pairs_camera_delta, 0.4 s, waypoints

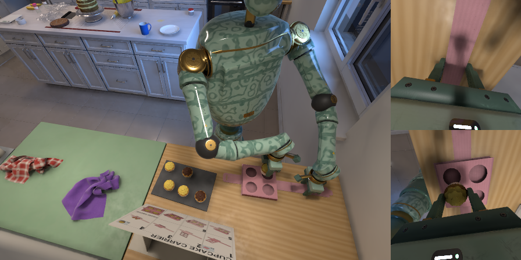R 339 181 900, 4 61 79, -6 79 -61, 53. L 533 283 929, 4 61 79, 16 -78 60, 49. Base. Camera 940, -4 -62 -79

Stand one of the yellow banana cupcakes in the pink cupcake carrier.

R: position x=+27 y=+15 z=+28 rotation rx=+0.0 ry=+3.9 rz=+4.2 grip=-3 | L: position x=+0 y=+0 z=+0 grip=-10 | base forward=+0 left=+0 turn_left=+0.0
